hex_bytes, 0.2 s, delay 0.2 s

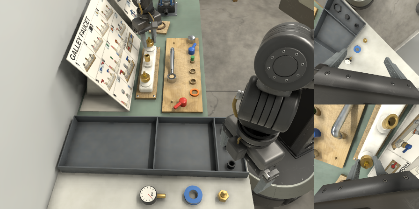R -80 681 879, 0 100 0, -81 0 -58, 37. L 147 522 242, 0 100 0, 43 0 -90, 110. Camera 761, -5 78 62, 100 7 0

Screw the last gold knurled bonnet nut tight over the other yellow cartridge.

80180A7FB806802801B4A800800800800800800000
